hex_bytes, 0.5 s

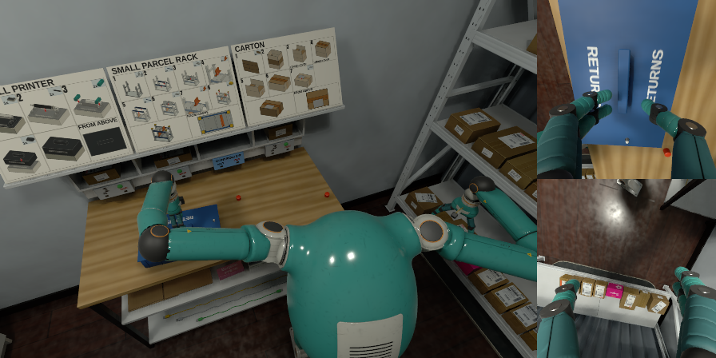R 717 1013 648, 0 100 0, -59 0 81, 126, tips 0 -75 146, 12 74 147, -12 74 147. L -386 954 647, 0 100 -2, -23 2 97, 40, tips 0 29 145, 12 -27 146, -12 -28 146. Base. Camera 1084, -2 74 67, 100 3 0

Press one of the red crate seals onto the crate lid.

80080080080080080000080080080080080080080080080050B9BD7EE8017F7825AFA800800800800800800800800800800800800
